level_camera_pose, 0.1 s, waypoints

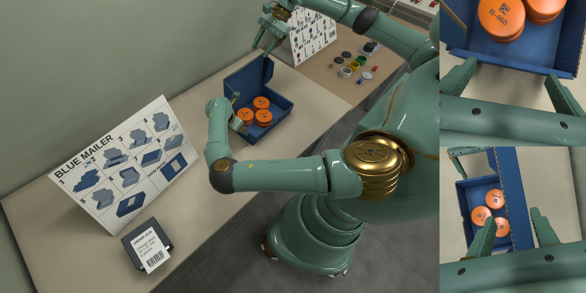R 158 563 817, -44 86 -27, -70 -14 70, 50. L 75 794 632, 36 86 36, 70 0 -71, 100. Base. Camera 868, 0 83 55, 100 -1 0
R540641454456586473430486570050 L519699408536586536570500429100 B500500500

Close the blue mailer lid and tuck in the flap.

R534640460458586471430489571050 L519700408535587535570500429100
